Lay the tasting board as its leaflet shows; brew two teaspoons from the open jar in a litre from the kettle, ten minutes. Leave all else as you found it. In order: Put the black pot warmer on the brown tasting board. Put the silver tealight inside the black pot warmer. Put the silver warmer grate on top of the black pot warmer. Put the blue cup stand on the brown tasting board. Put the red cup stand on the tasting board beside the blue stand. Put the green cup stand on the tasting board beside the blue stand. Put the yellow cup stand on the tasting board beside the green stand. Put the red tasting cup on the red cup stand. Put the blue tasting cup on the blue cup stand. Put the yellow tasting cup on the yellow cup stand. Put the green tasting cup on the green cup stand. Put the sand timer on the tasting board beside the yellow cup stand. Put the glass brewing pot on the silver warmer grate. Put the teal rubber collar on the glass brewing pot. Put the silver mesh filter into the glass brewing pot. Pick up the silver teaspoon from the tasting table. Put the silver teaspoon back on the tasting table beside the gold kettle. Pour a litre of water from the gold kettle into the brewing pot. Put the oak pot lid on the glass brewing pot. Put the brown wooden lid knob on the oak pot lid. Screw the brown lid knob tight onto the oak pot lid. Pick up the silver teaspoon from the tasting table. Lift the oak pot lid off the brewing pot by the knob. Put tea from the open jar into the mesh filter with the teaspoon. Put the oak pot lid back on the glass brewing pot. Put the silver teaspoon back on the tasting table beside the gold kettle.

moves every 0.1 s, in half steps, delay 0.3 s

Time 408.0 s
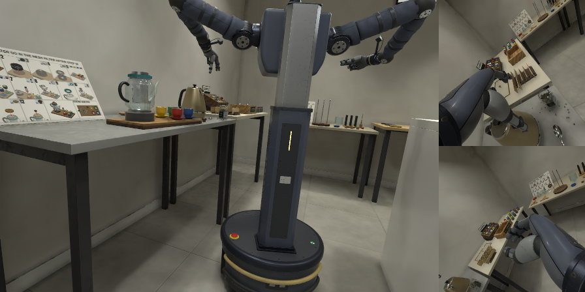C511 R685434639409520535534492594015t515532624i524562626m506562625r490540566l478539560e707391536 L490456654510597524462526411096t515512623i524394624m507394626r490460566l479461560e450396553

B565500500
B562500500
B557500500
B552500500
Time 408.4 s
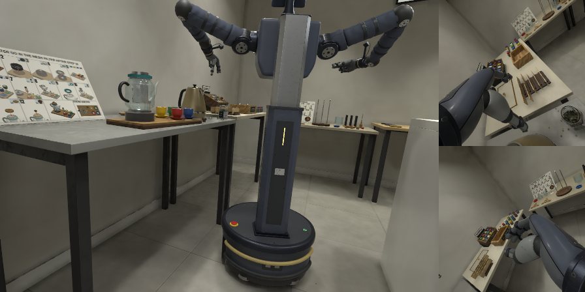C511 R687434670408520535534492594015t515532624i524562626m506562625r490540566l478539560e708391566 L491456685510597524462526411096t515512623i524394624m507394626r490460566l479461560e451396583

B546500500
B540500500
B532500500
B524500500
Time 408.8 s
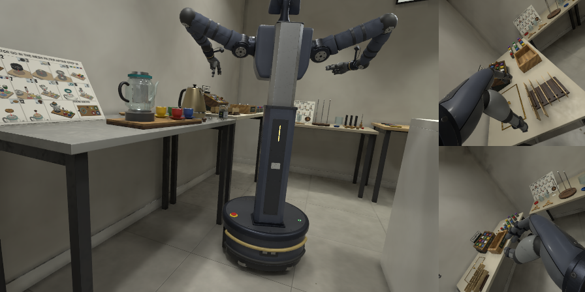C511 R688434695408520535534492594015t515532624i524562626m506562625r490540566l478539560e709391590 L493456709510597523462525411096t515512623i524394624m507394626r490460566l479461560e452396607

B516500500
B508500500
B502500502
B499500506
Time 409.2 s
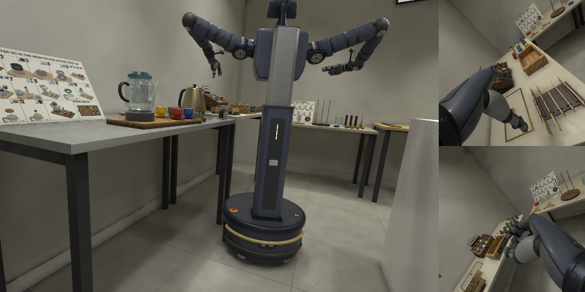C511 R689435707408520535534493594015t515532624i524562626m506562625r490540566l478539560e710391599 L493457722510597523462525411096t515512623i524394624m507394626r490460566l479461560e453396616

B499500511
L500500500 B500500516
B500500521
L498500501500498500500 B500500527
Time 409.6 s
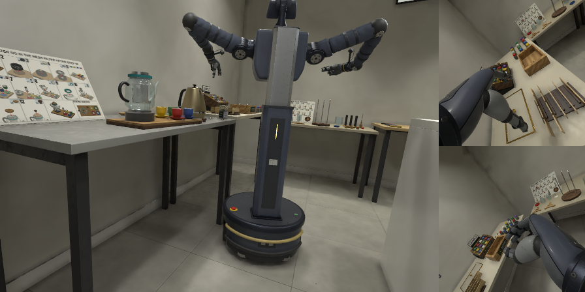C511 R688434709408520534533492594015t515532624i524562626m506562625r490540566l478539560e710391602 L493456723510597524463526411096t515512623i524394624m507394626r490460566l479461560e453396617

R498500501 B500500532
B500500536
B500500540
B500500545
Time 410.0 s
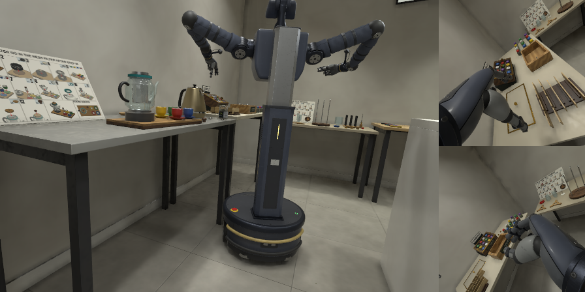C511 R681434717406520527526492596015t515532624i524562626m506562625r490540566l478539560e711391613 L485456715508597524470526408096t515512623i524394624m507394626r490460566l479461560e454395606

B500500550
R498500501500498500500 L499500498 B500500554
B500500557
B500500561
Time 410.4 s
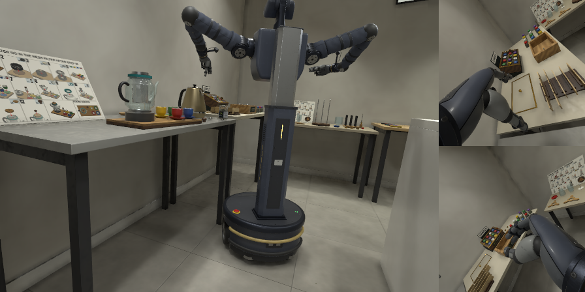C511 R670434727404520517515492599015t515532624i524562626m506562625r490540566l478539560e711391626 L475456704505597525481526405096t515512623i524394624m507394626r490460566l479461560e456395593

B500500564
B500500568
B500500571
B500500574
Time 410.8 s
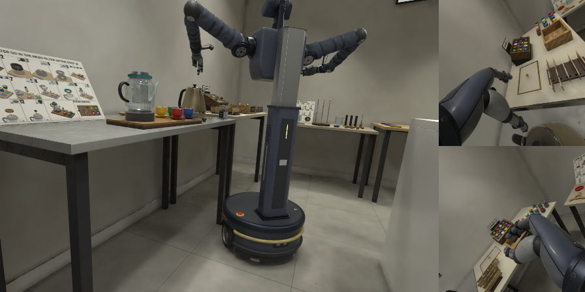C511 R649434740402520499497492600015t515532624i524562626m506562625r490540566l478539560e708392648 L462456683501597526497526403096t515512623i524394624m507394626r490460566l479461560e462395571

L499500498 B500500576
B500500578
B500500580
B500500582
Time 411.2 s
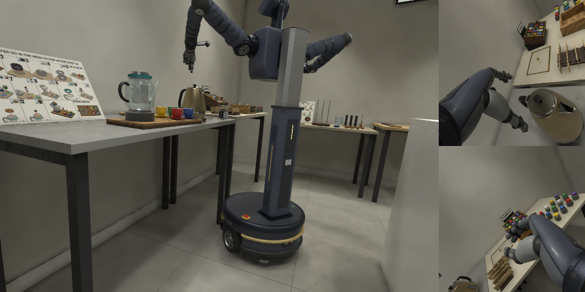C511 R617434753405520475473492596015t515532624i524562626m506562625r490540566l478539560e695392681 L450456652494597525521526406096t515512623i524394624m507394626r490460566l479461560e480395540

B500500584
B500500585
B500500585
B500500585
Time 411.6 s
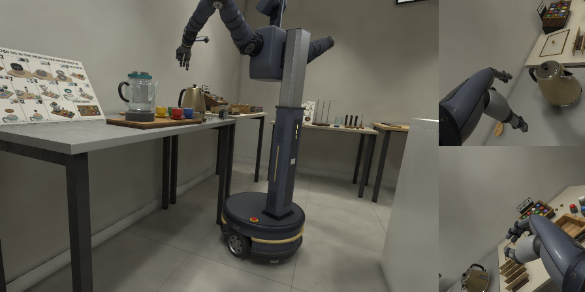C511 R588434757413520455453492588015t515532624i524562626m506562625r490540566l478539560e681392701 L445456622489597523541526412096t515512623i524394624m507394626r490460566l479461560e496395522

B500500586
B500500586
R499500498 B500500585
B500500583
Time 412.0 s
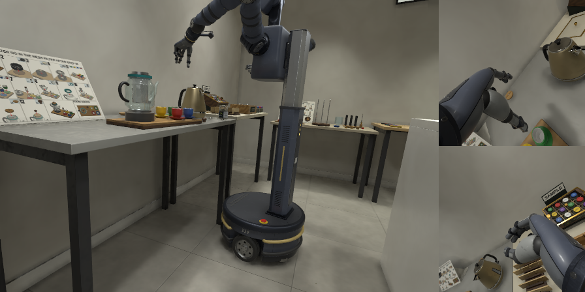C511 R547434752430520432429492570015t515532624i524562626m506562625r490540566l478539560e649392728 L450456582483597519565526428096t515512623i524394624m507394626r490460566l479461560e532395499

B500500582
B500500581
B500500580
B500500578
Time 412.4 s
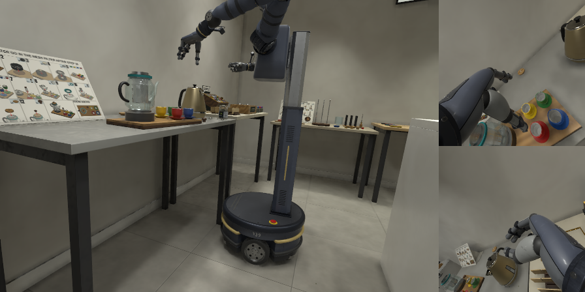C511 R514434738450520416414492550015t515532624i524562626m506562625r490540566l478539560e619392741 L464456549478597514581526447096t515512623i524394624m507394626r490460566l479461560e565395490

B500500575
B500500572
R501500502 B500500569
B500500566
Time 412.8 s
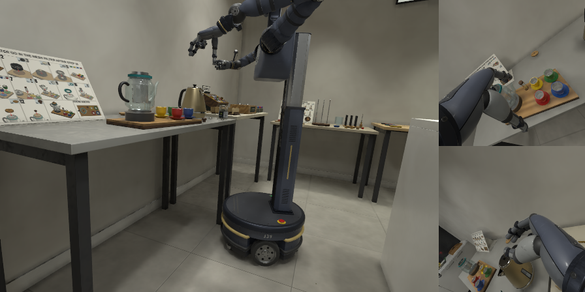C511 R487434718472520406404492527015t515532624i524562626m506562625r490540566l478539560e589392746 L485456522476597508591526468096t515512623i524394624m507394626r490460566l479461560e596395489

B500500562
B500500559
B500500555
L498500501 B500500551
